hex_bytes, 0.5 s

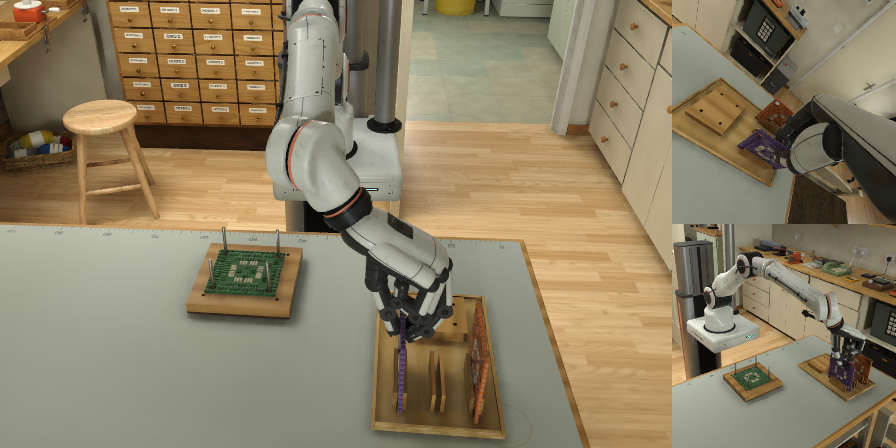R 98 637 688, -1 99 -12, 100 0 -8, 1, tips 22 55 177, 34 78 179, 9 78 178, -14 60 80, -31 60 72. Base. Camera 772, 0 56 83, 100 -1 0

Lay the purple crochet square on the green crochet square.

80280F5D0800800800FFF800800800800800800800800800800800800800800800800800800
